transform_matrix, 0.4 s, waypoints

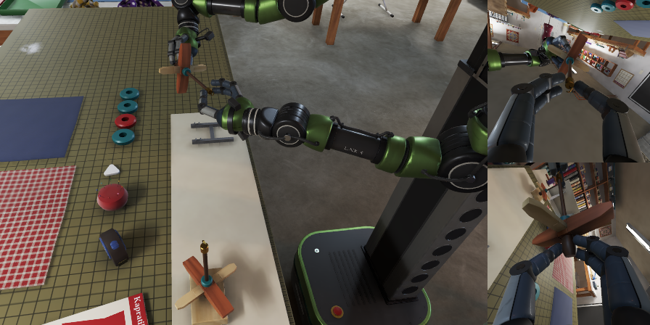R 672 -273 233, 25 96 -10, 30 2 95, 13, tips 0 -16 145, 12 15 145, -12 13 146. L 595 -114 243, 44 -90 0, 87 43 -23, 15, tips 0 17 145, 12 -14 146, -12 -17 146. Base. Camera 638 618 712, -13 -71 -70, -99 14 4
right matrix: -0.923 0.298 0.245 0.672 0.263 0.022 0.964 -0.273 0.282 0.954 -0.098 0.233; gripper: 0.013; thumb: 0.000 -0.016 0.145; index: 0.012 0.015 0.145; middle: -0.012 0.013 0.146
left matrix: -0.206 0.873 0.441 0.595 -0.103 0.429 -0.897 -0.114 -0.973 -0.231 0.002 0.243; gripper: 0.015; thumb: 0.000 0.017 0.145; index: 0.012 -0.014 0.146; middle: -0.012 -0.017 0.146
base: 0.000 0.000 0.000

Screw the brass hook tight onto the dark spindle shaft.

right matrix: -0.923 0.298 0.246 0.672 0.264 0.021 0.964 -0.273 0.282 0.954 -0.098 0.233; gripper: 0.000; thumb: 0.000 -0.001 0.139; index: 0.012 0.002 0.140; middle: -0.012 0.001 0.141
left gripper: 0.038; thumb: 0.000 0.028 0.146; index: 0.012 -0.028 0.146; middle: -0.012 -0.027 0.146
